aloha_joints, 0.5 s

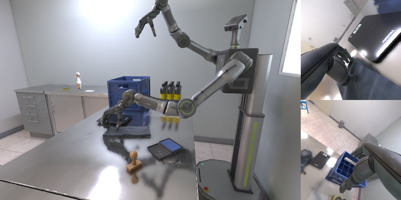R joints 117 -3 40 10 -114 35, 696 139 612, 0 0 -100, 100 0 0, 114, tips 18 -13 147, 25 124 148, 5 125 149, -15 125 145, -33 123 122. L joints 41 32 64 29 -65 -19, 834 478 19, 10 19 -98, -97 23 -5, 53, tips 17 -21 147, 25 -93 149, 5 -92 149, -15 -93 144, -33 -96 130. Torso joints 786. Camera 386 1270 426, 23 -94 -25, -97 -24 -1
[0.720, 0.553, 1.113, 0.507, -1.136, -0.325, 0.47, 0.017, -0.021, 0.147, 0.025, -0.093, 0.149, 0.005, -0.092, 0.149, -0.015, -0.093, 0.144, -0.033, -0.096, 0.130, 2.044, -0.053, 0.692, 0.171, -1.991, 0.606, 1.00, 0.018, -0.013, 0.147, 0.025, 0.124, 0.148, 0.005, 0.125, 0.149, -0.015, 0.125, 0.145, -0.033, 0.123, 0.122, 0.786]

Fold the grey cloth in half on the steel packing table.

[0.741, 0.548, 1.065, 0.521, -1.125, -0.362, 0.61, 0.020, -0.007, 0.148, 0.025, -0.095, 0.149, 0.005, -0.096, 0.149, -0.015, -0.096, 0.144, -0.032, -0.098, 0.130, 2.047, -0.054, 0.687, 0.171, -1.988, 0.606, 1.00, 0.018, -0.013, 0.147, 0.025, 0.124, 0.148, 0.005, 0.125, 0.149, -0.015, 0.125, 0.145, -0.033, 0.123, 0.122, 0.786]
